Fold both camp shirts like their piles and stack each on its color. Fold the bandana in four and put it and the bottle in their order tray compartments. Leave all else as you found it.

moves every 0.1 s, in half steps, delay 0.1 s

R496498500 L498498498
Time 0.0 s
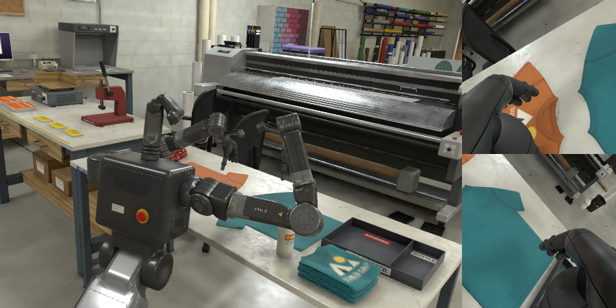C518 R559625590500600499545501589096t515488623i521606624m504606625r487607622l472604602e563637521 L507648667500600499456500410096t515512623i521394624m504394625r487393622l472396602e432636673

E509501
E531502
R498496498 L496498500 E563504
E597506
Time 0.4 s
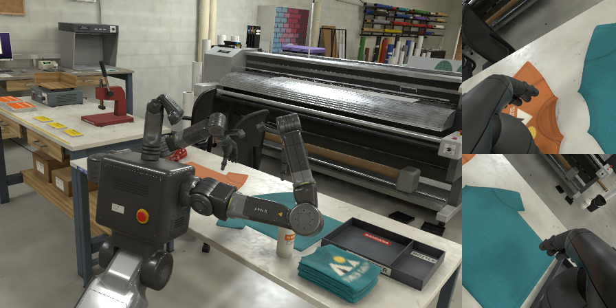C518 R559625590500600499545501589096t515488623i521606624m504606625r487607622l472604602e563637521 L507648667500600499456499410096t515512623i521394624m504394625r487393622l472396602e432636673

E626507
E644508
E650509
E643508
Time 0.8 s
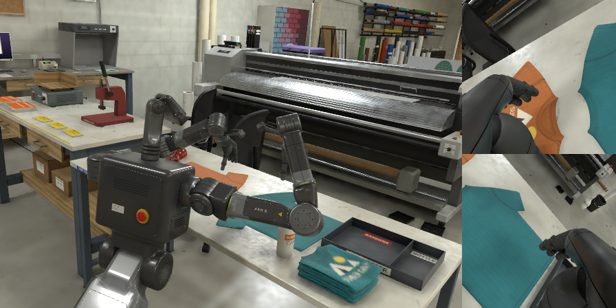C518 R559625590500600499545501589096t515488623i521606624m504606625r487607622l472604602e563637521 L507648667500600499456499410096t515512623i521394624m504394625r487393622l472396602e432636673

E621507
E590505
E554503
hold
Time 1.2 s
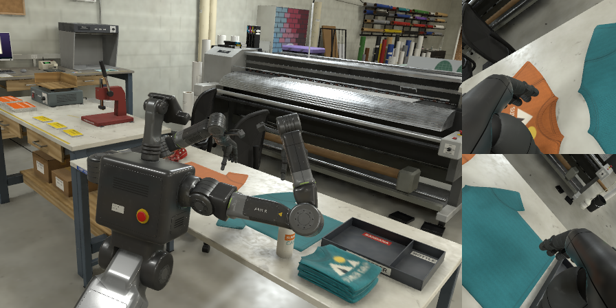C518 R559625590500600499545501589096t515488623i521606624m504606625r487607622l472604602e563637521 L507648667500600499456499410096t515512623i521394624m504394625r487393622l472396602e432636673

hold
hold
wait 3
E503500
E519498
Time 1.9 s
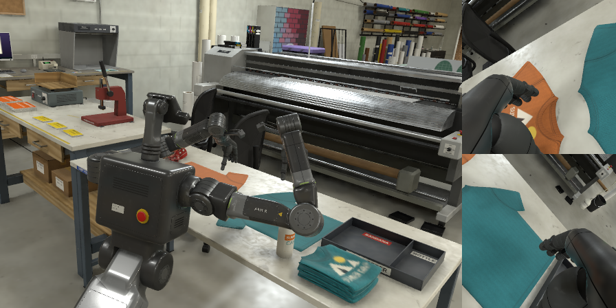C518 R559625590500600499545501589096t515488623i521606624m504606625r487607622l472604602e563637521 L507648667500600499456499410096t515512623i521394624m504394625r487393622l472396602e432636673

E549495
E584491
E615487
E632485
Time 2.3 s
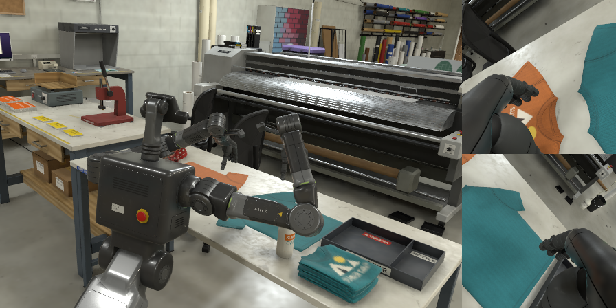C518 R559625590500600499545501589096t515488623i521606624m504606625r487607622l472604602e563637521 L507648667500600499456499410096t515512623i521394624m504394625r487393622l472396602e432636673

E636485
E622486
E593490
E556494
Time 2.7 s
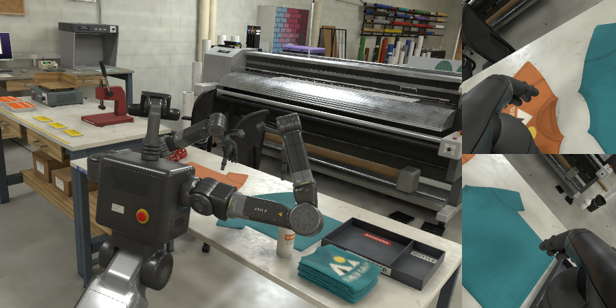C518 R559625590500600499545501589096t515488623i521606624m504606625r487607622l472604602e563637521 L507648667500600499456499410096t515512623i521394624m504394625r487393622l472396602e432636673

hold
hold
hold
hold
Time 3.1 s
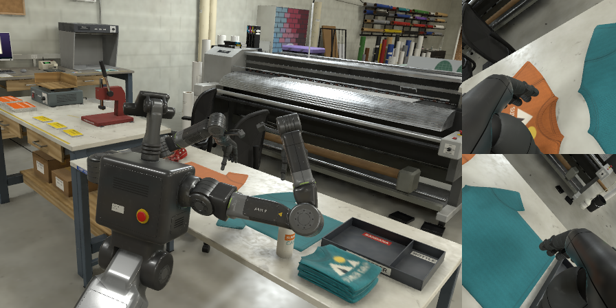C518 R559625590500600499545501589096t515488623i521606624m504606625r487607622l472604602e563637521 L507648667500600499456499410096t515512623i521394624m504394625r487393622l472396602e432636673

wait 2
R496496498 L496494498
R495486497e498494499 L496484498e501488494
R495468496501500498500e498476495 L497466497501500498500e501474487
R495450496e494454489 L495448496e500462480
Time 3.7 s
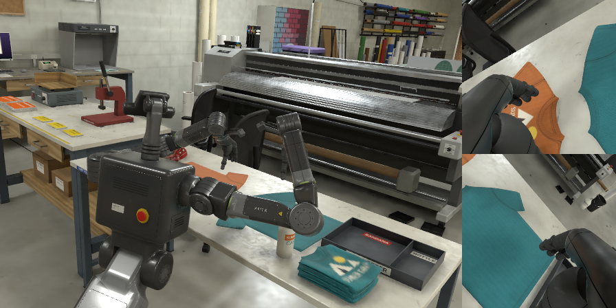C518 R559622589500600499545501589096t515488623i521606624m504606625r487607622l472604602e563634521 L507645667501600499456500410096t515512623i521394624m504394625r487393622l472396602e432634672

R495440496e491438482 L495440496e505460476
R496436498e490432480 L496436498e505458474
R496442500e491438482 L498444499e505462476
R497448501e492444483 L497450501e504464478
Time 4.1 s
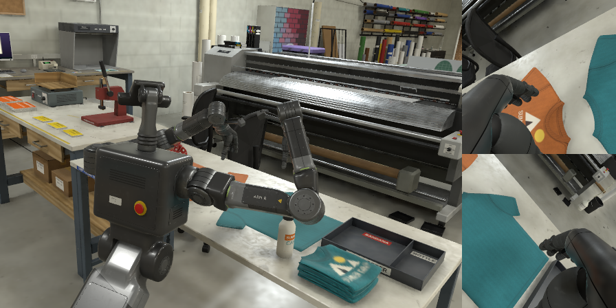C518 R559611589501600499545500590096t515488623i521606624m504606625r487607622l472604602e561621517 L506634666501600499456500410096t515512623i521394624m504394625r487393622l472396602e432626668

R499452502e493448486 L497456501e503466479
R498454504e493448486 L497456501e503466479
R498454504e494450489 L499456502e503466479
R498462504e498460495 L499464502e502470481
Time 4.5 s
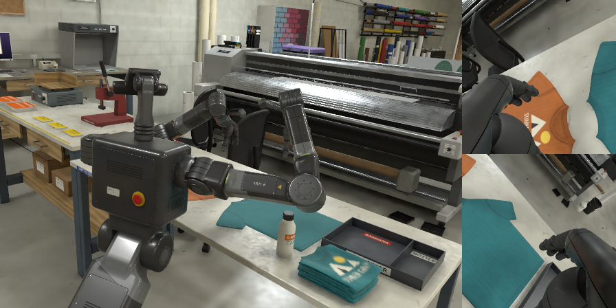C518 R559602589501600499545500590096t515488623i521606624m504606625r487607622l472604602e559609514 L507625667501600499456500410096t515512623i521394624m504394625r487393622l472396602e432620664

R498474504500500500500e501478503 L499478502e502480486
R498490504 L499494502
L498500504500500500500
hold
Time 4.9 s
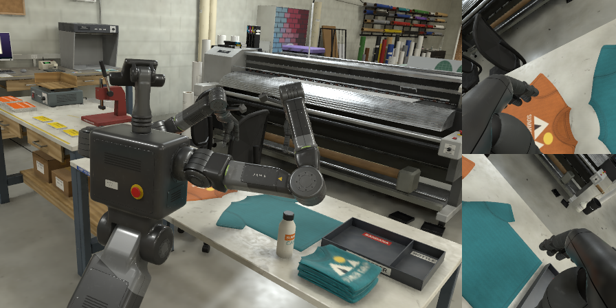C518 R559600590500600499545501590096t515488623i521606624m504606625r487607622l472604602e559607514 L507624667501600499456500410096t515512623i521394624m504394625r487393622l472396602e432618663

hold
hold
L496496498
B501494495
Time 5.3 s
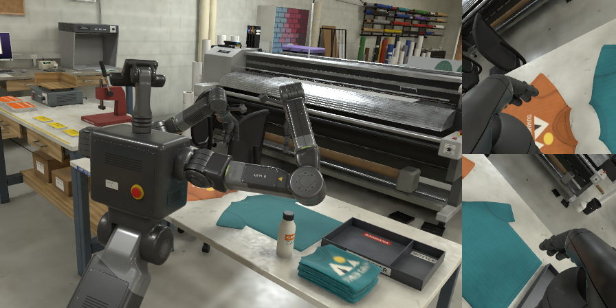C518 R559600590500600499545500590096t515488623i521606624m504606625r487607622l472604602e559606514 L507623667501600499456500410096t515512623i521394624m504394625r487393622l472396602e432618663

B503485488
B505473479
B506463471
B506455464
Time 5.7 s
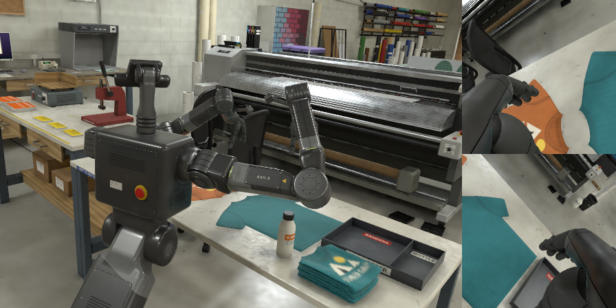C518 R569599580501600499549500587096t515488623i521606624m504606625r487607622l472604602e566607504 L521623660501600499451500413096t515512623i521394624m504394625r487393622l472396602e447618660

B507449459
B508446457
B508445457
B508448458
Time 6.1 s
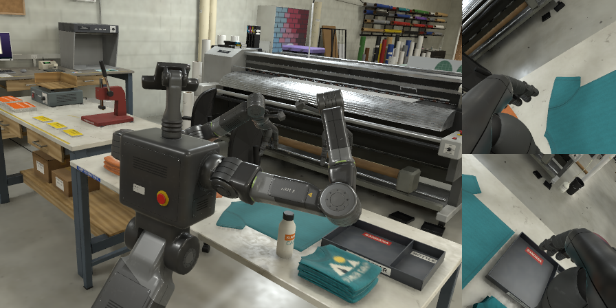C518 R592600555500600499560500580096t515488623i521606624m504606625r487607622l472604602e578607481 L554623641500600499441500419096t515512623i521394624m504394625r487393622l472396602e479618650

B507452461
B506459466
B505467474
B504478483
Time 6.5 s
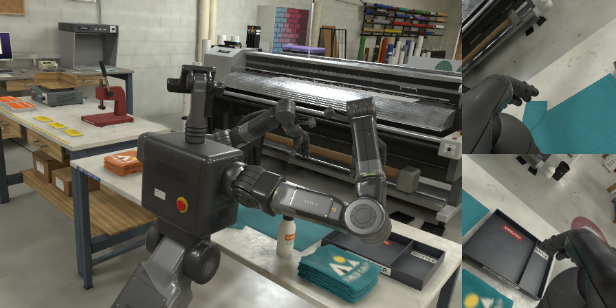C518 R607600533500600499567500574096t515488623i521606624m504606625r487607622l472604602e585606461 L577623622500600499433500425096t515512623i521394624m504394625r487393622l472396602e503618639

B502490492
hold
hold
hold
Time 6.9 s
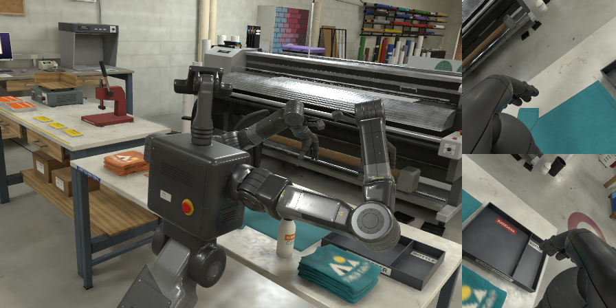C518 R607599531500600499568501573096t515488623i521606624m504606625r487607622l472604602e586605457 L580623621501600499432500426096t515512623i521394624m504394625r487393622l472396602e507618638

hold
hold
hold
hold
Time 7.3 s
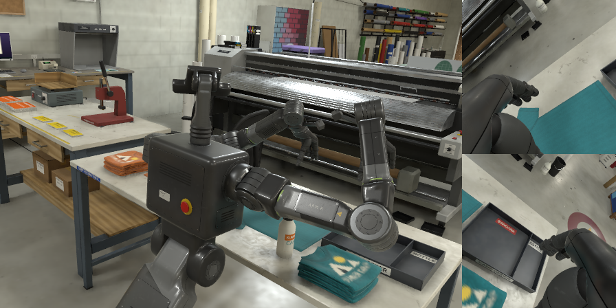C518 R609600531500600499568500573096t515488623i521606624m504606625r487607622l472604602e587607458 L581623620500600499432500426096t515512623i521394624m504394625r487393622l472396602e507618637

hold
L496498501 E495501
E476505
E444512
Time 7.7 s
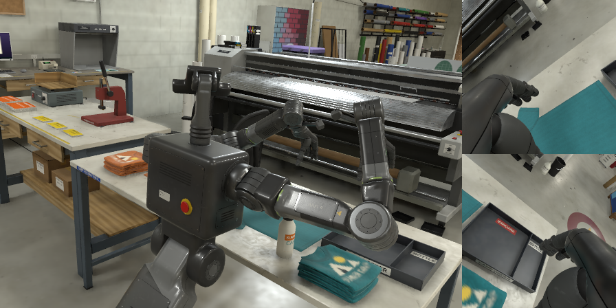C518 R608600531500600499568500573096t515488623i521606624m504606625r487607622l472604602e587606458 L580623620501600499432500426096t515512623i521394624m504394625r487393622l472396602e507618637

E409520
E381526
E365530
E365530
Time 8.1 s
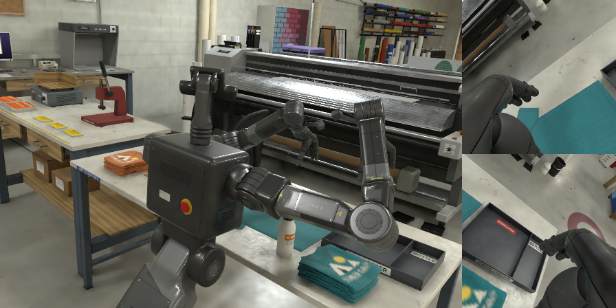C518 R608600531500600499568500573096t515488623i521606624m504606625r487607622l472604602e587606458 L580623620501600499432500426096t515512623i521394624m504394625r487393622l472396602e507618637

E382526
E414519
hold
hold
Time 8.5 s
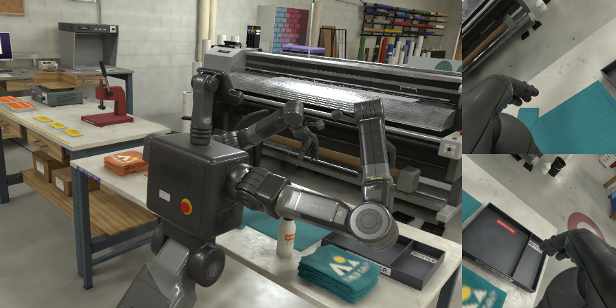C518 R608600531500600499568500573096t515488623i521606624m504606625r487607622l472604602e587606458 L580623620501600499432500426096t515512623i521394624m504394625r487393622l472396602e507618637

hold
hold
hold
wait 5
Re511514512 Le504498496
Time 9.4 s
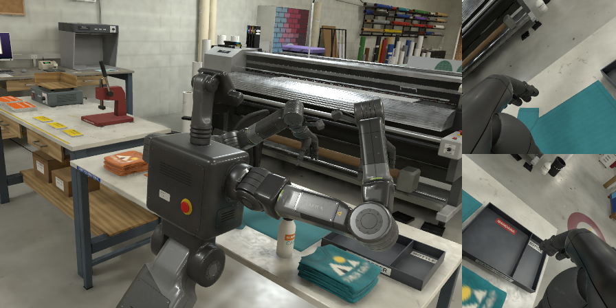C518 R608600531500600499568500573096t515488623i521606624m504606625r487607622l472604602e587606458 L580623620501600499432500426096t515512623i521394624m504394625r487393622l472396602e507618637

hold
Rt500501500i500499500m500498500r500498500l500499501e519524523 Lt500499500i500501500m500502500r500502500l500501501
R501500513t500507501i500493501m500493500r500493500l500495503e523518528 L496500507t500493501i500507501m500507500r500507500l500505503e501498499
R502500528t500511501i500488501m500488500r500488500l500492504e531520542 L492500518t500489501i500512501m500512500r500512500l500508504e491494514
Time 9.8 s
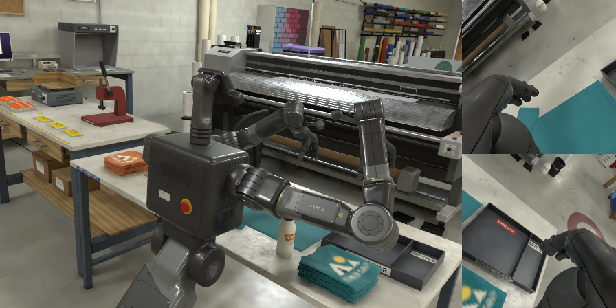C518 R608600531500600499568500573096t515489623i521604625m504605625r488605622l472603603e590610462 L580623620501600499432500426096t515511623i521396625m504395625r487395622l472397603e507617637

R507506551t500515501i500486501m500488500r500488500l501492504 L489504532t500485501i500514501m500512500r500512500l500508504e481492526
R512510577t500513500i500488500m500488500r500488500l501492504 L483504549t500487500i500512500m500512500r500512500l501508504e469486540
R517516597t500512500i500489500m500488500r500488500l500492503 L480510560t500488500i500511500m500512500r500512500l501508503e459482547
R516522605t500513500i500489500m500488500r500488500l500490502 L478514567t500487500i500511500m500512500r500512500l500510502e452478551
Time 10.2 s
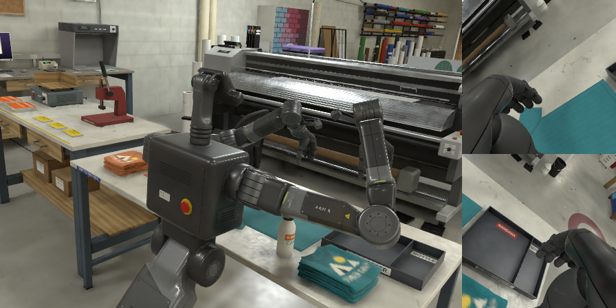C518 R610602541500600499568500573067t515506624i521587626m504589625r488589622l473593608e599614478 L578624626501600499432500426067t515494624i521413626m504411625r488411622l472407608e501616644

R516524605t500513500i500488500m500488500r500488500l500488501 L479514569t500488500i500512500m500512500r500512500l500512501e447472549
R515530601t500510500i500490500m500489500r500489500l500488500 L480516566t500496500i500502500m500501500r500505500l500508500e446472548
R514534597t500508499i500495499m500497499r500494500 L481520564t501483497i500508499m500504499r500505500l500507500e448472544
R513538595t500498500i500498500m500499500r500499500l500500499 L484522565t500499500i500502500m500504500l500501500e455486534
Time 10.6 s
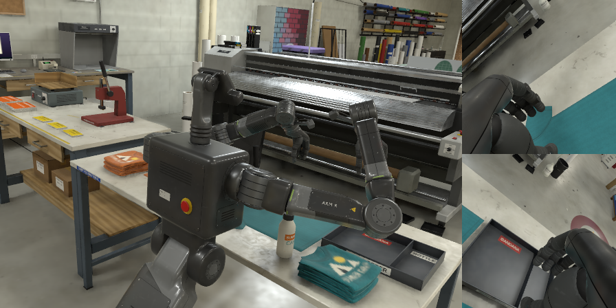C518 R614607561500600499568501573039t515520624i521573626m504574625r488574622l472578609e604618494 L575628639500600499432500426046t515483624i521423626m504421625r488423622l473420609e491611654

R511540594t500498500i500499500m500499500r500499500l500498500 L487524562t500493499i500507499m500505500l500502500e462502524
R510542592t501513497i500492498m500495499 L487528559t501482495i500512497m500508498
R507546587t500501500i500499500m500498500 L488534558500502500500t500504500i500499500m500501500
R509548582501502499500t500507499i500497500m500498500 L490536556t499510502l500501500
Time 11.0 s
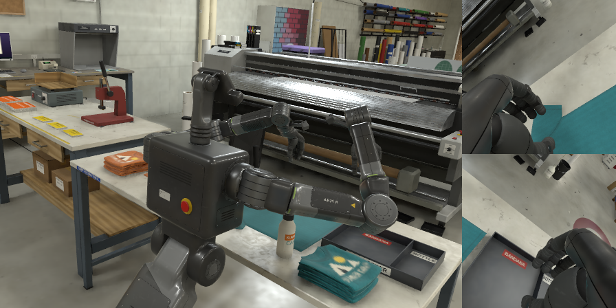C518 R617615580500600499568501573028t516526623i521568624m504572624r488573622l472575609e605621507 L573633651500600499432500426020t516466621i521434624m504429624r488425622l473423609e484612658

R507550578t499494501i500504501m500501501 L494536555
R508552575 L495536554
R505554572 L497536555m500499500
R505554569 L498536554
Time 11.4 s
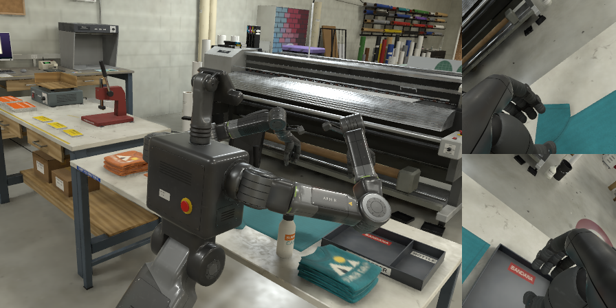C518 R619626595500600499569501572034t515522624i521571625m504572625r488573622l472575609e604626516 L572641662500600499432499427039t515480625i521426625m504426625r488425622l473423609e480616660

R502552567 L501538551
R501552562 L504538548
R501556559 L507540545
R501560559 L507544546
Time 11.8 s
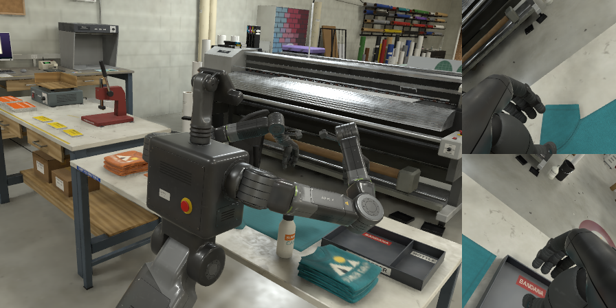C518 R619636607500600499569501573036t514521624i521572625m504572625r488573622l472575609e602631524 L573648672500600499432499427040t515481625i521426625m504426625r488425622l473423609e479620660

R500566558 L507548545
R497570555 L507556546
R497576552 L509560544
R498580551 L511562541e512518492
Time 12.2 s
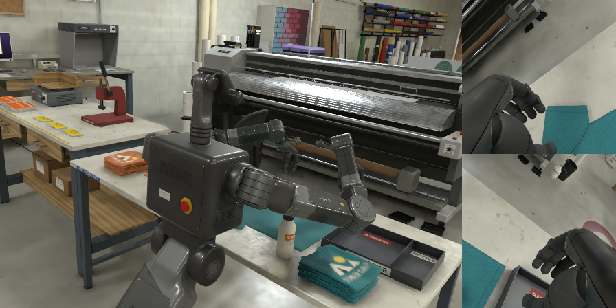C518 R620650619500600499569501572036t514521624i521572625m504572625r488573622l472575609e599636530 L575659681500600499432499427040t515481625i521426625m504426625r488425622l473423609e480624659

R498588548 L514566541
R500592544 L517568542
R499590540e481530521 L517570539
R497590538e479528522 L519570535
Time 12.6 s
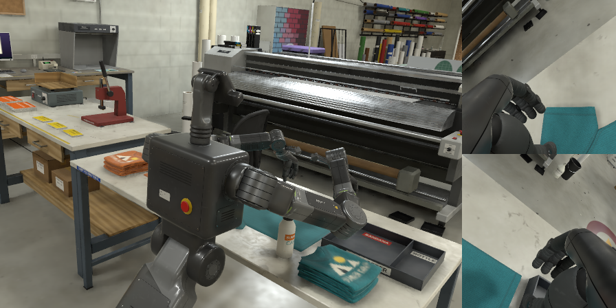C518 R620667628500600499569501573036t514521624i521572625m504572625r488573622l472575609e595643535 L578672689500600499432499427040t515481625i521426625m504426625r488425622l473423609e484628656

R496576531 L515560527
R497560520 L512546519
R497536511 L507528510
R497518503 L503512503
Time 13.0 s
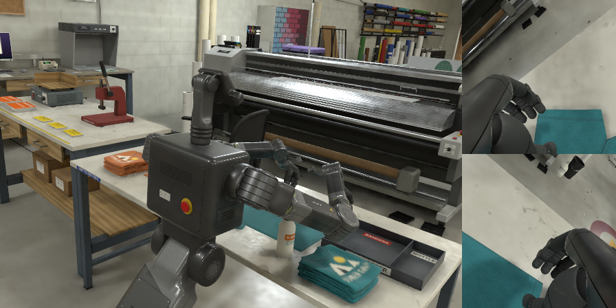C518 R620681633500600499569501573036t514521624i521572625m504572625r488573622l472575609e592647538 L581683694500600499432499427040t515481625i521426625m504426625r488425622l473423609e489631652

hold
L497498500
hold
hold
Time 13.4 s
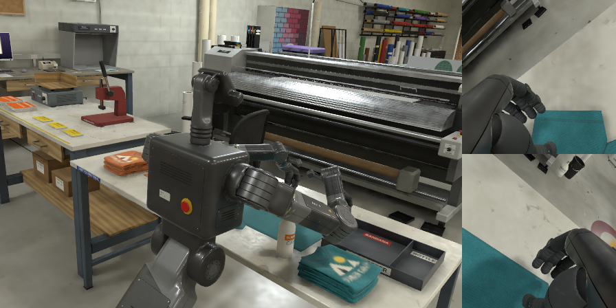C518 R620683634500600499569500572036t514521624i521572625m504572625r488573622l472575609e592648538 L581684695500600499432500427040t515481625i521426625m504426625r488425622l473423609e489631651

hold
R499494499 L497494497
R497494497
L496494498
hold
